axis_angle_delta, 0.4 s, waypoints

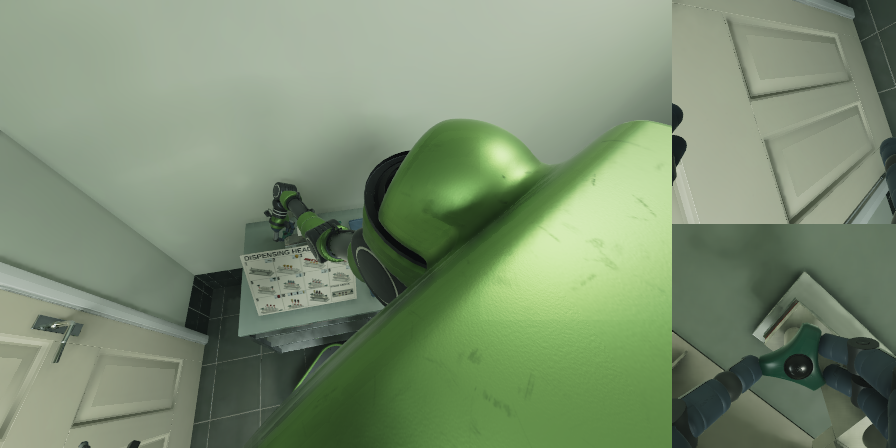R 598 -344 120, -1 0 -100, 14 -99 0, 37, tips 0 -22 145, 12 30 146, -12 34 146. L 427 422 184, 68 18 -71, -68 -18 -71, 126, tips 0 75 145, 12 -74 147, -12 -74 147. Base. Head -52 55. Camera 79 -57 994, 35 -45 -82, -79 -61 0

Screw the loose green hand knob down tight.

right position: 0.1 -0.1 0.2; rotation: 0.01 -0.01 -1.00 20.9; gripper: 2.2; thumb: 0.0 1.4 -0.4; index: 0.0 -1.1 -0.2; middle: 0.0 -1.1 -0.2
left position: 0.0 0.0 0.0
base: 0.0 0.0 0.0
head: 0.9 0.2
